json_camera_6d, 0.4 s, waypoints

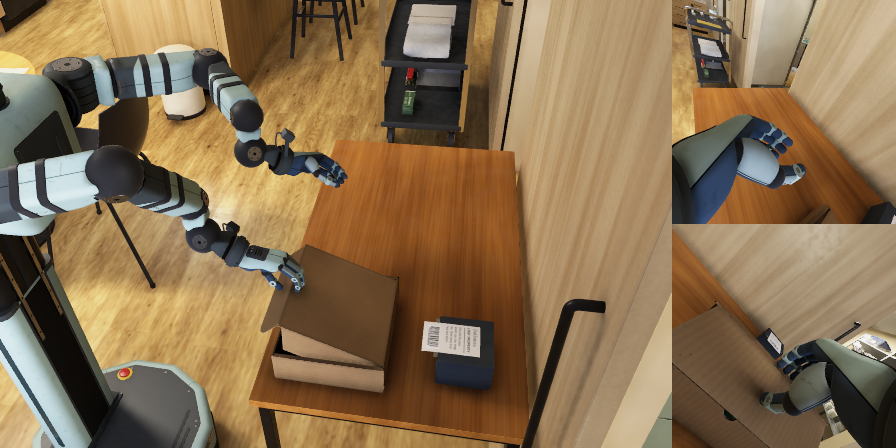R -96 122 1276, 44 74 51, 87 -22 -44, 39, tips 12 14 105, 18 64 106, 3 66 105, -10 64 102. L 4 -97 1360, 80 60 -8, -39 41 -82, 27, tips 13 -19 104, 18 -59 105, 3 -59 105, -11 -59 102. Base. Camera 1869, -4 -76 -65
{"right": {"position": [-0.096, 0.122, 1.276], "rotation": [0.208, -0.637, 0.742, 0.872, -0.223, -0.435], "gripper": 0.039, "thumb": [0.012, 0.014, 0.105], "index": [0.018, 0.064, 0.106], "middle": [0.003, 0.066, 0.105], "ring": [-0.010, 0.064, 0.102]}, "left": {"position": [0.004, -0.097, 1.360], "rotation": [0.463, -0.685, -0.562, -0.390, 0.412, -0.824], "gripper": 0.027, "thumb": [0.013, -0.019, 0.104], "index": [0.018, -0.059, 0.105], "middle": [0.003, -0.059, 0.105], "ring": [-0.011, -0.059, 0.102]}, "base": [0.000, 0.000, 0.000]}

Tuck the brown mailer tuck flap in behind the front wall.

{"right": {"position": [-0.098, 0.115, 1.270], "rotation": [0.115, -0.637, 0.762, 0.908, -0.244, -0.341], "gripper": 0.065, "thumb": [0.012, 0.000, 0.105], "index": [0.018, 0.079, 0.106], "middle": [0.003, 0.079, 0.105], "ring": [-0.010, 0.078, 0.102]}, "left": {"position": [0.005, -0.097, 1.360], "rotation": [0.463, -0.686, -0.562, -0.389, 0.412, -0.824], "gripper": 0.027, "thumb": [0.013, -0.020, 0.104], "index": [0.018, -0.059, 0.105], "middle": [0.003, -0.059, 0.105], "ring": [-0.011, -0.059, 0.102]}, "base": [0.000, 0.000, 0.000]}
